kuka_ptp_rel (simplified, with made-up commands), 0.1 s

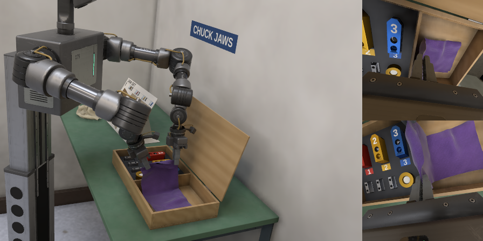R joints 80 10 -112 117 -52 -41 -32, 420 9 142, 30 35 -89, 62 -78 -10, 3. L joints 89 15 -115 94 -56 -6 26, 524 93 145, 8 -12 -99, 60 -78 15, 4. Torso joints 923. Base. Camera 785 -1319 880, -17 92 -35, 97 22 12

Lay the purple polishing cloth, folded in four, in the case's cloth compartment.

R: PTP_REL {A1 -0.52, A2 1.26, A3 -0.18, A4 -0.89, A5 1.56, A6 0.38, A7 -2.69}
R: GRIP(0.0)
L: PTP_REL {A1 -0.46, A2 -1.07, A3 -0.41, A4 -1.42, A5 0.58, A6 -0.55, A7 -0.31}
L: GRIP(5.5)
SET_torso({t1 3.5})
